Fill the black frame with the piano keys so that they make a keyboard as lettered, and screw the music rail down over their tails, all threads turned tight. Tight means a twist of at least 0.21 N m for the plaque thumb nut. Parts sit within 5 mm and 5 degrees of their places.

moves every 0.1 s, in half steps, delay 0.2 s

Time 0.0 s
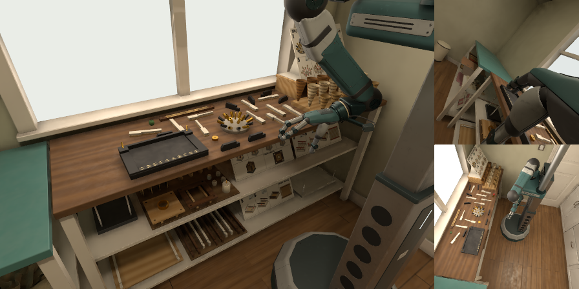C531 R563603416453588489413452491096t515488623i521606624m504606625e551506419

hold
Rm500498500
Ri498500500m500481499
Ri496500500m500456485
Ri495500500m501444462
Rm502457456
Ri498500500m502481467
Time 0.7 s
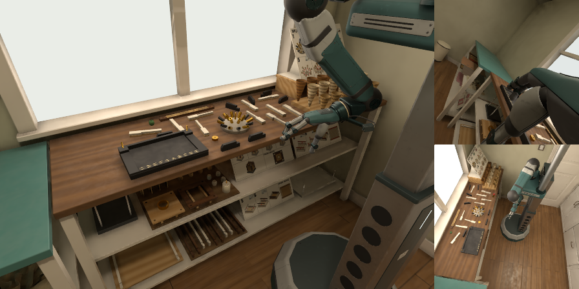C531 R563603416453588489413452491081t515488623i518606624m504563611e551506419

Rm501495486
Rm501498493
Rm500500495
B500500501
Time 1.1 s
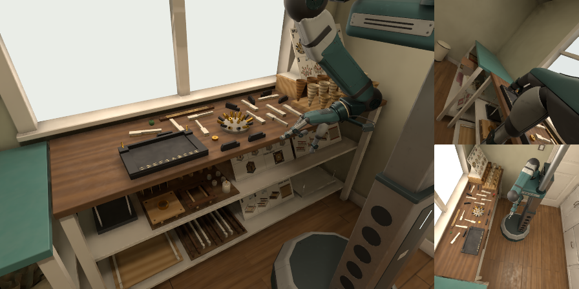C531 R563603416453588489413452491071t515488623i516605624m506543578e551506419

B500500505
B500500510
B500500516
B500500521
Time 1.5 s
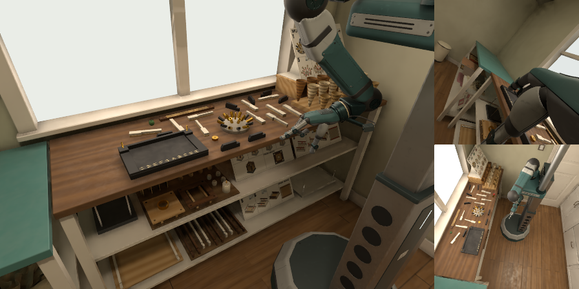C531 R563603415453588488413452490072t515488623i516605624m506544574e551506418

B500500526
B500500530
B500500535
B500500540
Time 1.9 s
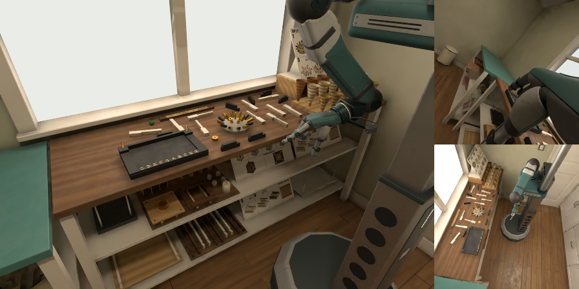C531 R563603409454588485414452483072t515488623i516605624m506544574e552506411

B500500544
R501500498 B500500548
B500500552
B500500557
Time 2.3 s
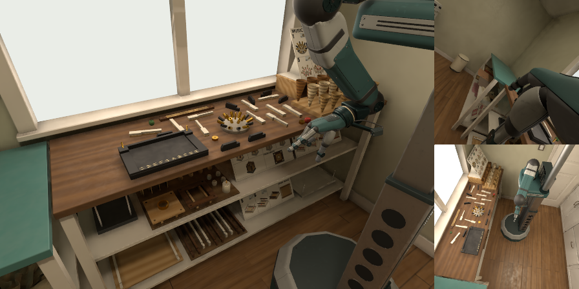C531 R565603399457588479417452472072t515488623i516605624m506544574e553506399

B500500560
B500500563
B500500567
B500500570
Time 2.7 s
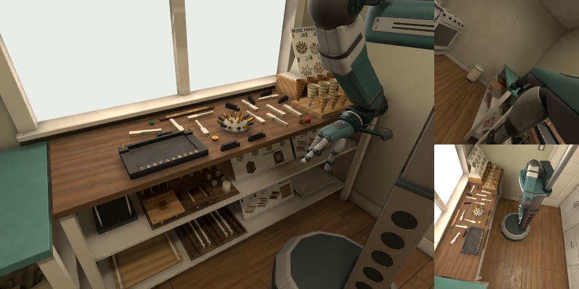C531 R570603386461588472423452457072t515488623i516605624m506544574e558506384

B500500573
B500500576
B500500578
B500500580
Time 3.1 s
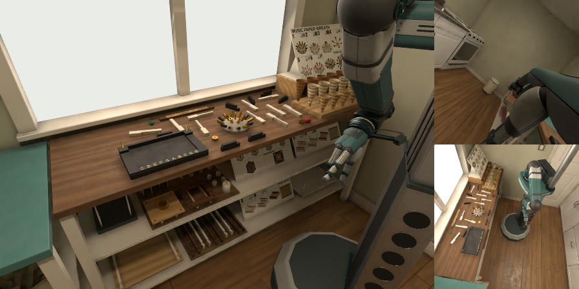C531 R578603372469588464434452441072t515488623i516605624m506544574e568506367

B500500582
B500500583
B500500584
B500500585
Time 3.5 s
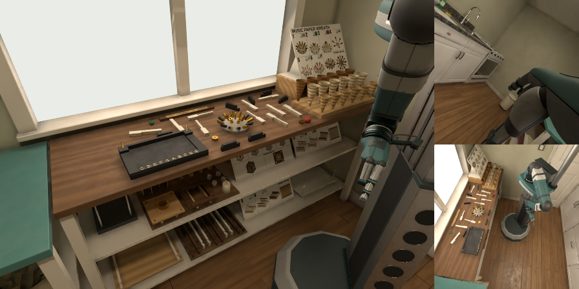C531 R592603358479588457451452427072t515488623i516605624m506544574e582506351

B500500586
B500500587
B500500587
B500500586
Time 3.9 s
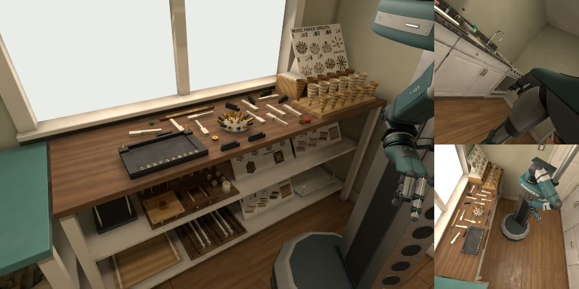C531 R609603348490588453471452417072t515488623i516605624m506544574e602506339

B500500585
B500500584
B500500583
B500500582
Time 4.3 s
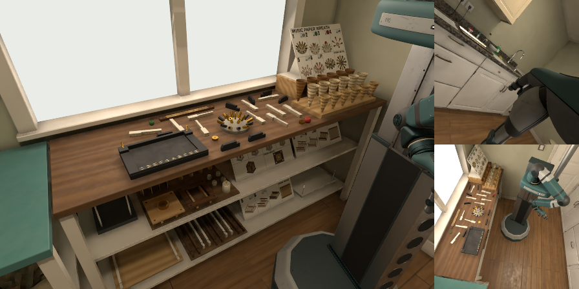C531 R628603343503588452494452412072t515488623i516605624m506544574e623506332

B500500580
B500500578
B500500576
B500500573
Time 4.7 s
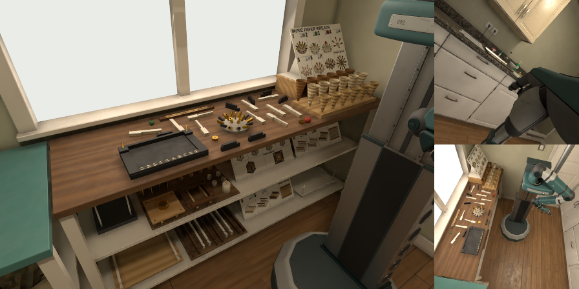C531 R646603342514588454515452413072t515488623i516605624m506544574e645506331

B500500569
B500500566
B500500563
B500500560
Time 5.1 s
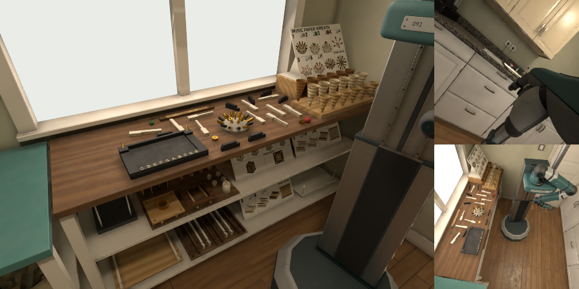C531 R662603345524588458533452419072t515488623i516605624m506544574e663506334

B500500556
B500500552
B500500548
B500500543
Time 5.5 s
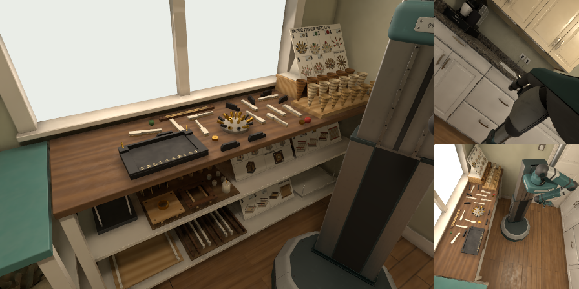C531 R675603351531588463547452426072t515488623i516605624m506544574e677506339

B500500539
B500500534
B500500530
B500500525
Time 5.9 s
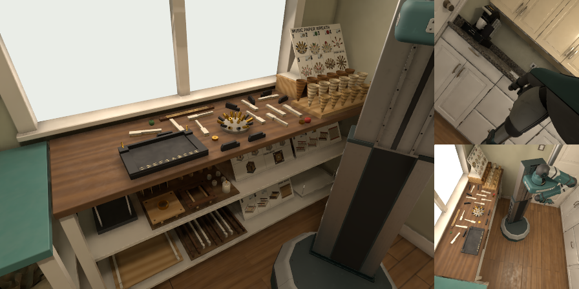C531 R682603356535588467556452432072t515488623i516605624m506544574e687506345

B500500520
B500500514
R498500499 B500500509
B500500504
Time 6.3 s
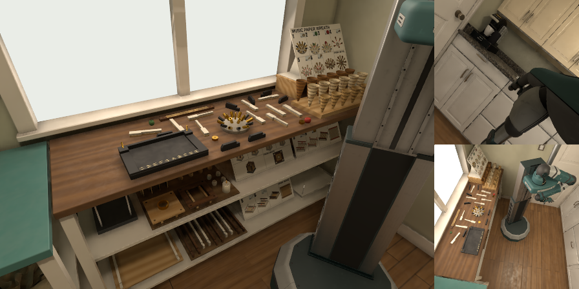C531 R686603358537588469560452436072t515488623i516605624m506544574e691506348

B494500501
B480500500
B465500500
B454500500
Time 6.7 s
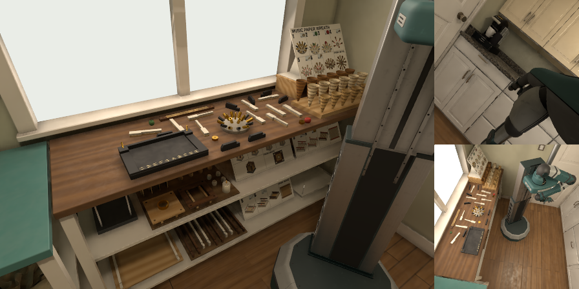C531 R688604361537588470560453436072t515488623i516605624m506544574e693507351

B451500500
B455500500
B467500500
B483500499
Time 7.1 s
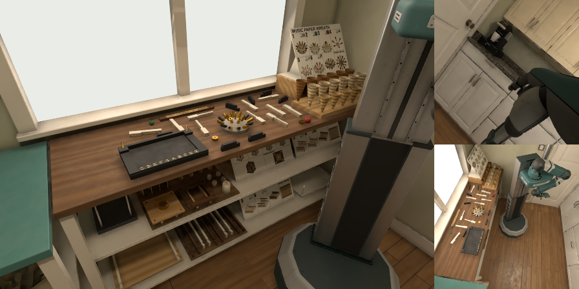C531 R697603380537588469560452436072t515488623i516605624m506544574e701507369

B496500495
B500500485
B501500472
B500500459
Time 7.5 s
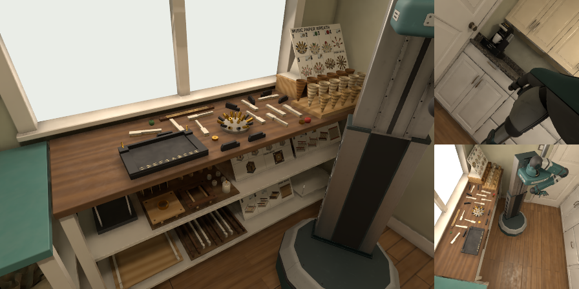C531 R697604383536588469559452435072t515488623i516605624m506544574e702507372

B500500448
B500500438
R497500498 B500500431
B500500427
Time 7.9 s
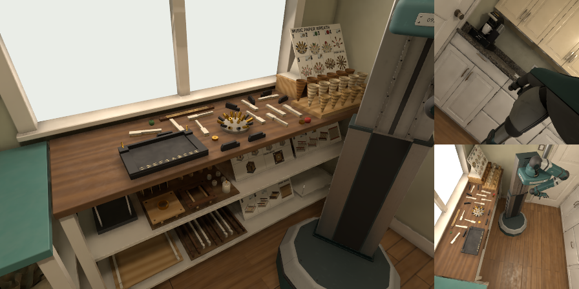C531 R688604377531588464549452427072t515488623i516605624m506544574e691507365

B500500426
B500500427
B500500430
B500500436
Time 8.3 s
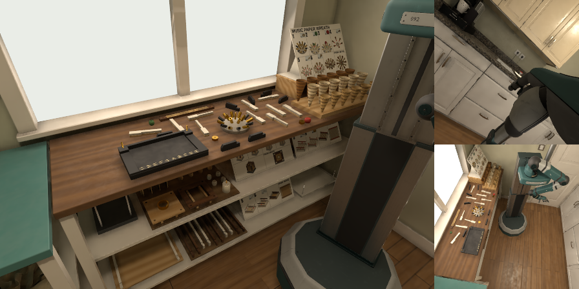C531 R672604370522588458531452418072t515488623i516605624m506544574e672507358

B500500444
B500500454
B500500466
B500500479
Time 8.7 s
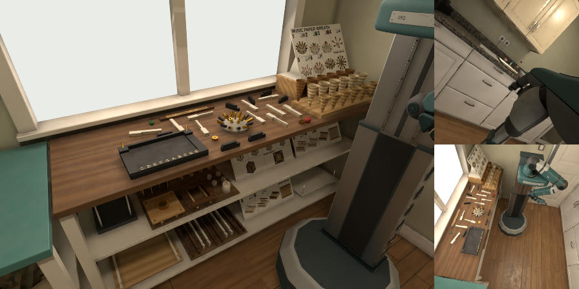C531 R659604368515588454516452414072t515488623i516605624m506544574e657507356

R502500501
hold
hold
hold
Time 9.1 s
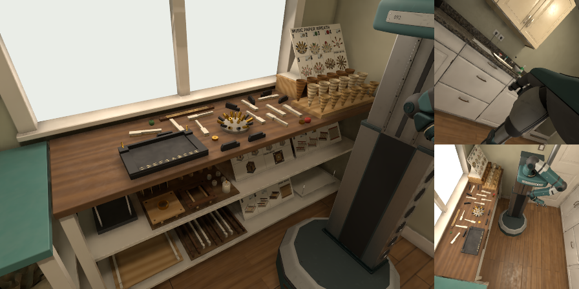C531 R656604367513588454513452413072t515488623i516605624m506544574e654507356

hold
R498500499
R497500493501500503500
R492502483498500506500
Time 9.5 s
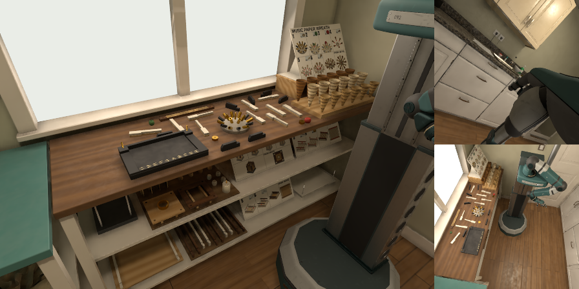C531 R656604367513588454513452413072t515488623i516605624m506544574e654507356

R484502473498502511500
R476502463498502515500
R468504454499504521500
R457504445501504524500
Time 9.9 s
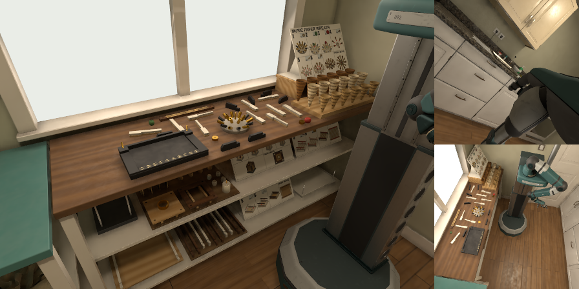C531 R653604362505588453516452413072t515488623i516605624m506544574e650503354

R445504442505506527500
R433504446507508526500
R422506455513510525500
R411510472521514523500
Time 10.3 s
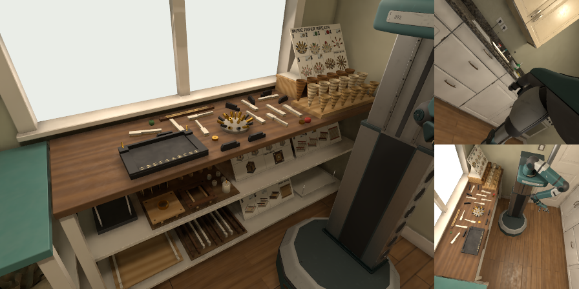C531 R641605350486588455520458411072t515488623i516605624m506544574e639494351

R406516495530516516500
R408520522538520507500
R415524553543524499500
R426524581549528490500
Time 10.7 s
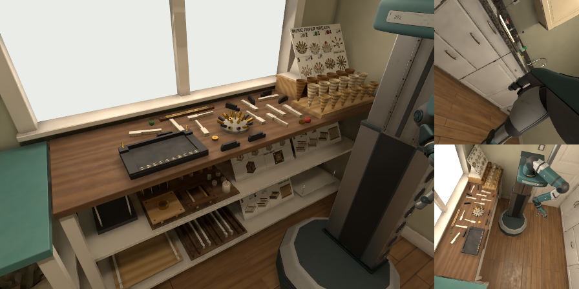C531 R621609349471593477513480403072t515488623i516606624m506544574e621484352

R438522605554534482500
R451514627555538476500
R464500640554546470500
R476486643552552466500
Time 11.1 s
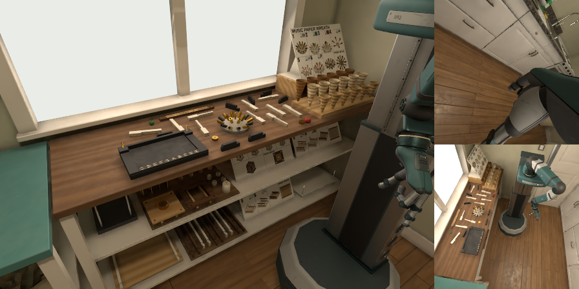C531 R608614372483597520490518402072t515488623i516606624m506544574e602476358

R482472633543558466500
R480464610533562471500
R472460589521566478500
R461460573512570484500
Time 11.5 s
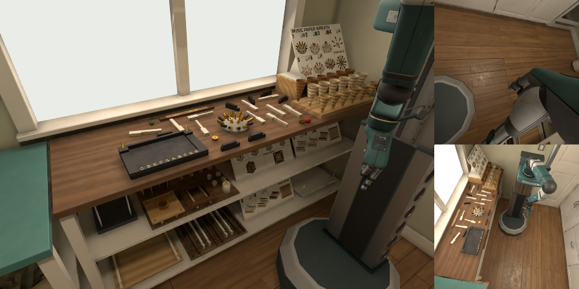C531 R606609400521585548461552424072t515488623i516606624m506544574e580467374

R453462563505574492500
R451462559502574497500
R448462560500574500500
R446460563499572502500
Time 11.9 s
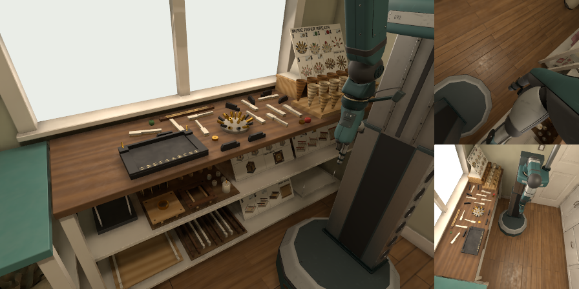C531 R598600414550580532432560457072t515488623i516606624m506544574e564457401

R445456569498570506500
R444452578497570508500
R446448586498568511500
R449446593500566512500
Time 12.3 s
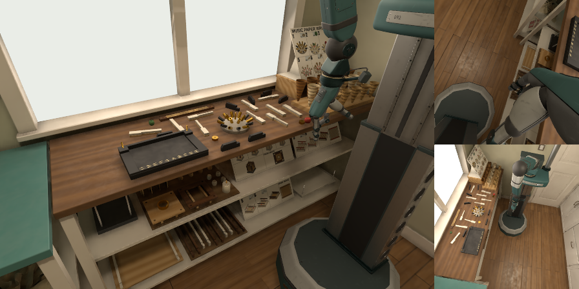C531 R586590428557582502418557498072t515488623i516606624m506544574e561445430

R459446599500564512500
R462446609500560514500
R464444617502556515500
R464442629505552518500
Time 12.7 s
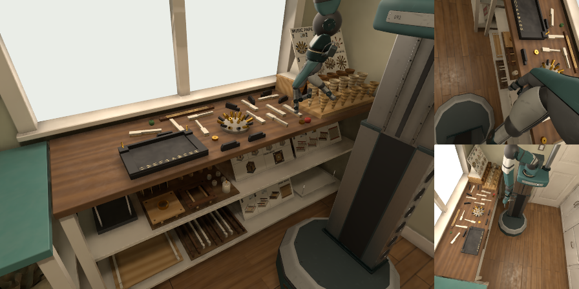C531 R576579447544587476421550537072t515488623i516606624m506544574e571431454

R464438640508546517500
R466430651510540518500
R474422661513536517500
R484414667515532517500
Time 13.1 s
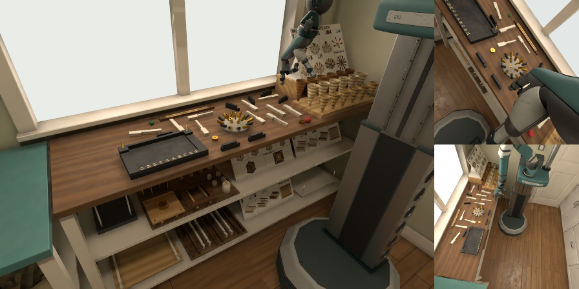C531 R567565476522592469434538565072t515488623i516606624m506544574e589419468

R498406664518528516500
R513404657518526513500
R526404646517524511500
R537406632518520509500
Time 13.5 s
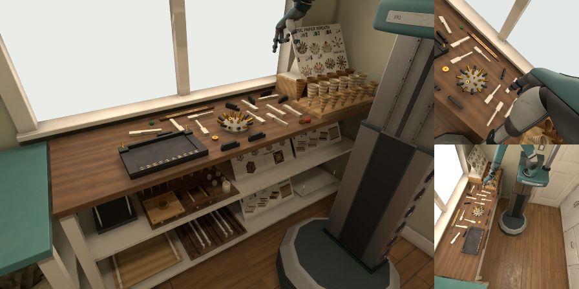C531 R565546510506597476448523582072t515488623i516606624m506544574e606410471

R545408616518518509500
R549416599516518505500
R548424582514516504500
R545434568512512503500
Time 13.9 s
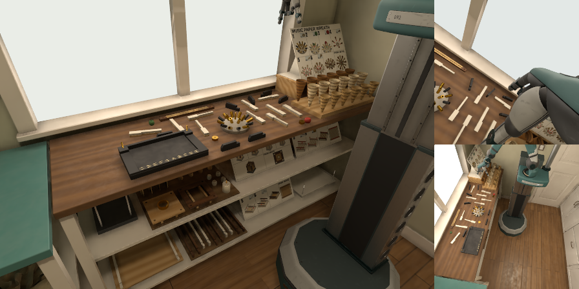C531 R573526535497599487460511591072t515488623i516606624m506544574e618404468

R540446556511510502500
R534458543506508502500
R527470529504506500500
R518482516504504500500
